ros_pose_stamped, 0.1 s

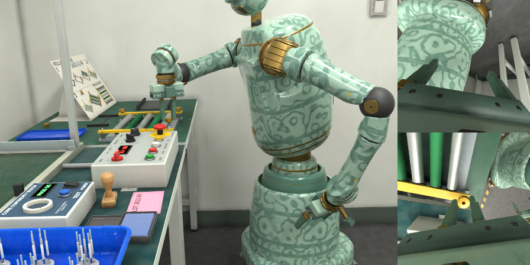R 488 77 842, 0 0 -100, -97 -25 0, 26. L 28 258 485, 23 -59 -77, 93 37 -1, 110. Base. Camera 547 1545 1165, -11 -96 -25, -99 12 -4
right_pose: {position: {x: 0.4883, y: 0.0770, z: 0.8422}, orientation: {x: 0.789, y: -0.614, z: 0.001, w: 0.001}}
right_gripper: {position: 0.0260}
left_pose: {position: {x: 0.0279, y: 0.2583, z: 0.4848}, orientation: {x: 0.528, y: 0.781, z: -0.192, w: 0.275}}
left_gripper: {position: 0.1100}
base: {forward: 0.0000, left: 0.0000, turn_left: 0.000}

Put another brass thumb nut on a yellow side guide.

right_pose: {position: {x: 0.4883, y: 0.0792, z: 0.8387}, orientation: {x: 0.789, y: -0.615, z: 0.001, w: 0.001}}
right_gripper: {position: 0.0172}
left_pose: {position: {x: 0.0278, y: 0.2582, z: 0.4849}, orientation: {x: 0.528, y: 0.781, z: -0.191, w: 0.275}}
base: {forward: -0.0001, left: 0.0000, turn_left: 0.000}
